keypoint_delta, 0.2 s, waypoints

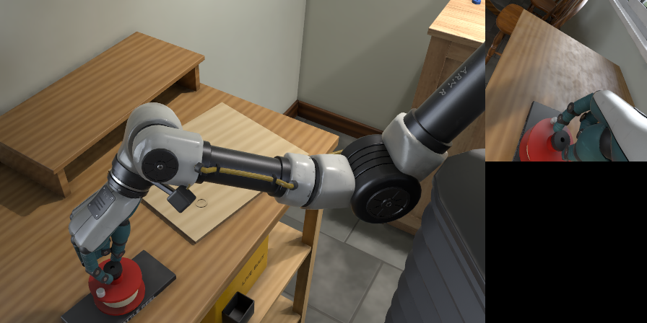R -192 640 459, 0 100 0, -81 0 -58, 2, tips 1 35 125, 28 59 126, 7 45 69, -9 41 62, -21 39 57. Camera 1548, 0 68 73, 100 -1 0

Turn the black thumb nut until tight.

R500500500496500498504500503t510504499i495494497m500500499r500500500l500500500
